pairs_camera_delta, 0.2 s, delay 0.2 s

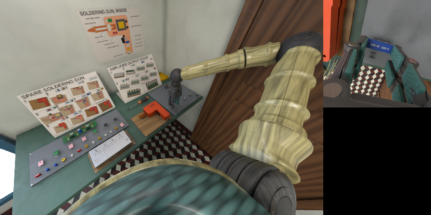R 93 -34 821, 0 68 73, 75 -48 45, 41. Base. Head -27 47. Camera 1454, 0 -68 -73

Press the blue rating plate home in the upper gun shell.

position x=-87 y=+1 z=-32 rotation rx=-0.1 ry=+0.1 rz=-0.5 grip=-8 | base forward=+0 left=+0 turn_left=+0.0 | head pan=+0.1 tilt=+0.0
